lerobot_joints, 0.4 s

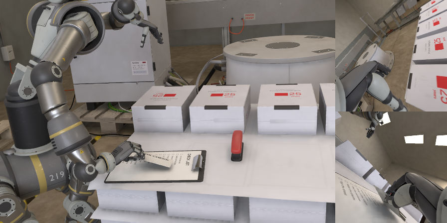R joints -32 43 12 70 30 82 24, 246 -532 646, 79 8 -60, 60 6 80, 0, tips 13 32 105, 18 44 106, 4 43 104, -11 40 102, -23 41 92. L joints 123 7 -75 118 52 -115 97, 590 -94 927, 0 0 -100, -100 0 0, 81, tips 13 10 103, 18 -89 104, 3 -89 105, -11 -90 102, -24 -88 86. Torso joints 86. Camera -294 -1655 1222, 48 81 -33, 84 -54 -9
{"right_j1.pos": -32.0, "right_j2.pos": 43.4, "right_j3.pos": 12.3, "right_j4.pos": 69.5, "right_j5.pos": 30.1, "right_j6.pos": 82.5, "right_j7.pos": 23.9, "right_grip.pos": 0, "right_thumb_x.pos": 13.2, "right_thumb_y.pos": 32.0, "right_thumb_z.pos": 104.6, "right_index_x.pos": 17.8, "right_index_y.pos": 44.4, "right_index_z.pos": 105.6, "right_middle_x.pos": 4.0, "right_middle_y.pos": 43.0, "right_middle_z.pos": 103.6, "right_ring_x.pos": -10.6, "right_ring_y.pos": 39.5, "right_ring_z.pos": 102.3, "right_little_x.pos": -23.0, "right_little_y.pos": 41.1, "right_little_z.pos": 91.9, "left_j1.pos": 122.9, "left_j2.pos": 6.6, "left_j3.pos": -74.7, "left_j4.pos": 118.3, "left_j5.pos": 52.2, "left_j6.pos": -115.3, "left_j7.pos": 96.7, "left_grip.pos": 100, "left_thumb_x.pos": 12.6, "left_thumb_y.pos": 10.3, "left_thumb_z.pos": 103.3, "left_index_x.pos": 17.7, "left_index_y.pos": -89.0, "left_index_z.pos": 104.3, "left_middle_x.pos": 3.3, "left_middle_y.pos": -89.5, "left_middle_z.pos": 105.3, "left_ring_x.pos": -10.5, "left_ring_y.pos": -90.1, "left_ring_z.pos": 102.1, "left_little_x.pos": -23.6, "left_little_y.pos": -87.9, "left_little_z.pos": 85.7, "t1.pos": 86.0}

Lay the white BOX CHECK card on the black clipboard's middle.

{"right_j1.pos": -32.9, "right_j2.pos": 43.8, "right_j3.pos": 12.8, "right_j4.pos": 70.9, "right_j5.pos": 30.3, "right_j6.pos": 81.1, "right_j7.pos": 23.5, "right_grip.pos": 2, "right_thumb_x.pos": 13.2, "right_thumb_y.pos": 30.2, "right_thumb_z.pos": 104.2, "right_index_x.pos": 17.7, "right_index_y.pos": 47.1, "right_index_z.pos": 105.5, "right_middle_x.pos": 4.0, "right_middle_y.pos": 46.3, "right_middle_z.pos": 103.6, "right_ring_x.pos": -10.5, "right_ring_y.pos": 42.9, "right_ring_z.pos": 102.3, "right_little_x.pos": -23.0, "right_little_y.pos": 43.8, "right_little_z.pos": 91.9, "left_j1.pos": 122.9, "left_j2.pos": 6.6, "left_j3.pos": -74.7, "left_j4.pos": 118.2, "left_j5.pos": 52.2, "left_j6.pos": -115.3, "left_j7.pos": 96.7, "left_grip.pos": 100, "left_thumb_x.pos": 12.6, "left_thumb_y.pos": 10.3, "left_thumb_z.pos": 103.3, "left_index_x.pos": 17.7, "left_index_y.pos": -89.0, "left_index_z.pos": 104.3, "left_middle_x.pos": 3.3, "left_middle_y.pos": -89.5, "left_middle_z.pos": 105.3, "left_ring_x.pos": -10.5, "left_ring_y.pos": -90.1, "left_ring_z.pos": 102.1, "left_little_x.pos": -23.6, "left_little_y.pos": -87.9, "left_little_z.pos": 85.7, "t1.pos": 86.0}
